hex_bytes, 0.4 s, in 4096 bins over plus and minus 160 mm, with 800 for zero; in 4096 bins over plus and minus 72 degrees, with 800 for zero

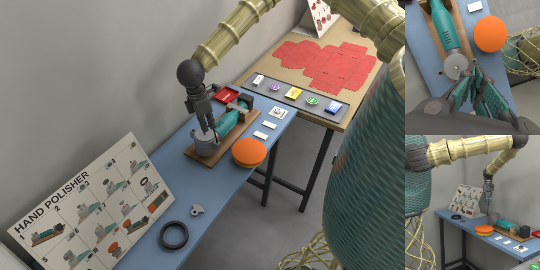R -11 734 785, 20 98 5, 32 -2 -95, 4. Base. Camera 929, -3 71 71, 100 4 0

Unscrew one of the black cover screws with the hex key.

8B08087F98167217F6FFF800800800
